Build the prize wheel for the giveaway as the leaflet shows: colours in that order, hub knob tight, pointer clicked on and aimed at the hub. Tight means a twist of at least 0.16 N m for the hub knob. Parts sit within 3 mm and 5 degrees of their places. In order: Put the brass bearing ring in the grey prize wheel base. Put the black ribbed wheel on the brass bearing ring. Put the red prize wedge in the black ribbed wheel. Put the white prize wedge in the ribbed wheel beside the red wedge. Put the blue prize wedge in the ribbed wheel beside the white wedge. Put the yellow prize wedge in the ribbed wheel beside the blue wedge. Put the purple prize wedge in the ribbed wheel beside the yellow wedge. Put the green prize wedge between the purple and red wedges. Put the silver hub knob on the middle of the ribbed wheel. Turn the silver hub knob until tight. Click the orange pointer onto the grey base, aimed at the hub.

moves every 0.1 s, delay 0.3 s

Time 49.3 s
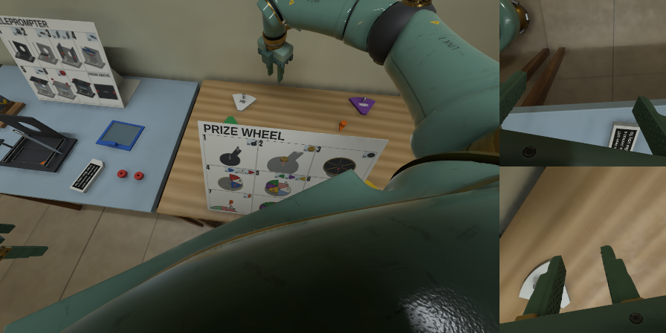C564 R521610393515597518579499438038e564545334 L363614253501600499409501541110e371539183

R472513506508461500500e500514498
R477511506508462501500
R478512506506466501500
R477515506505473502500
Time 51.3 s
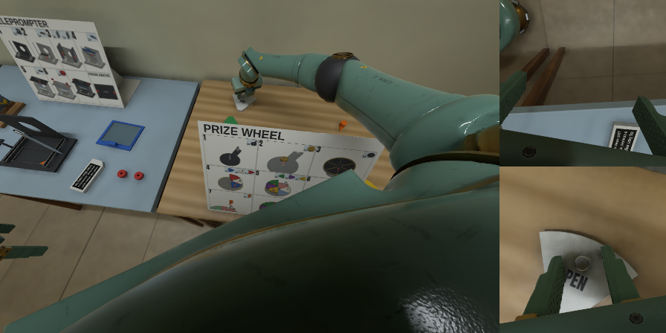C564 R494639400485591538593500537038e548563329 L363614253501600499409501541110e371539183

hold
hold
hold
hold
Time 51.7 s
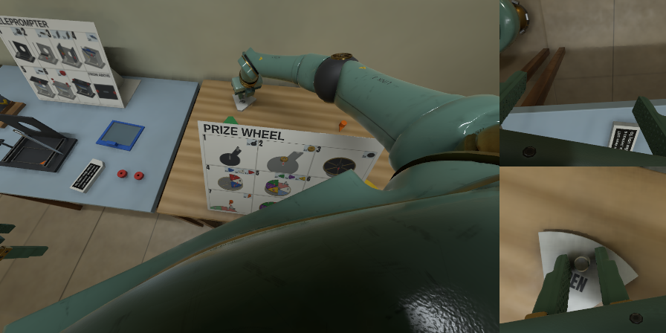C564 R494639400485591538593500537013e548563329 L363614253501600499409501541110e371539183

hold
R501488499
R501475499
R503460499
R505450498500500500500
R514447495
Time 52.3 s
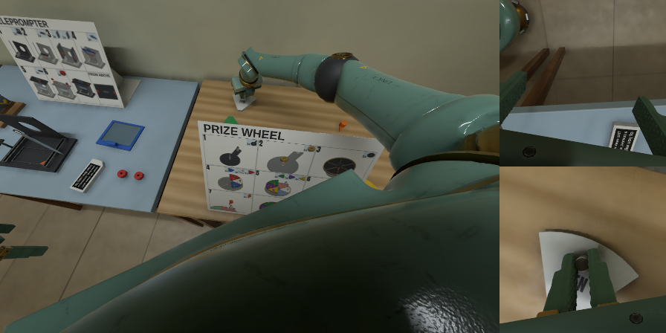C564 R494636400485591538593500537013e551560330 L363614253501600499409501541110e371539183

R524451491e540475503
R535458488
R542464487
R545467485
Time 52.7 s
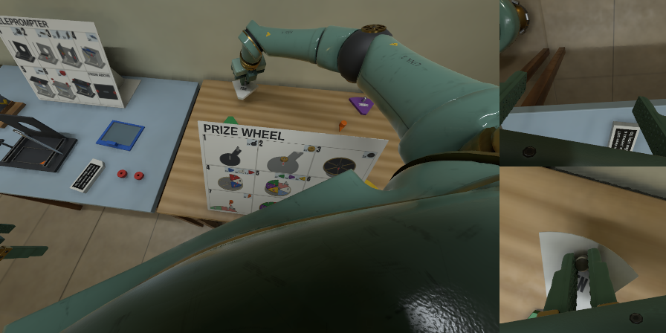C564 R498616399485591539593499537013e564549333 L363614253501600499409501541110e371539183

R544468484
R535475486
R525483490
R513492495
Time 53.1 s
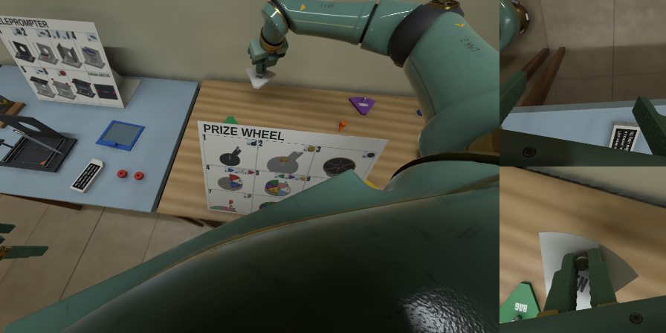C564 R515600393485591539593500537013e585541329 L363614253501600499409501541110e371539183

R504497498
hold
hold
R500499500 B499499500
